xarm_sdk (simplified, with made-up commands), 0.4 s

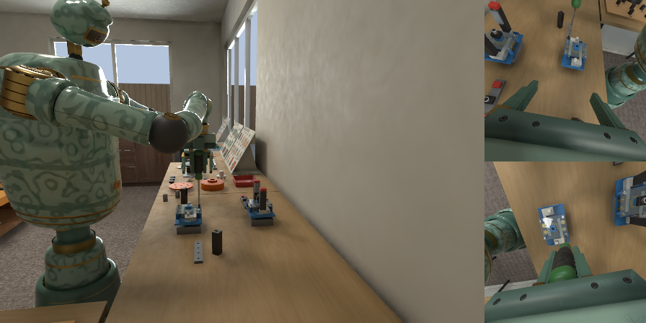R 412 9 996, -2 2 -100, 100 9 -2, 29. L 397 242 940, 0 -71 -71, -100 0 0, 100. Base. Camera 455 -958 1216, 11 97 -20, 99 -11 1
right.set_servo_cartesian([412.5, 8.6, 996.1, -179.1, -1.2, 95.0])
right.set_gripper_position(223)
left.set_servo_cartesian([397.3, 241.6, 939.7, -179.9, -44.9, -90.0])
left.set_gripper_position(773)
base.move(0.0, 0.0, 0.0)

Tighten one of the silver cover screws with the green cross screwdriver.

right.set_servo_cartesian([412.4, 7.6, 988.4, -179.9, -1.2, 87.6])
right.set_gripper_position(0)
left.set_servo_cartesian([397.3, 241.5, 939.6, -179.9, -44.9, -89.9])
base.move(0.1, 0.0, 0.0)
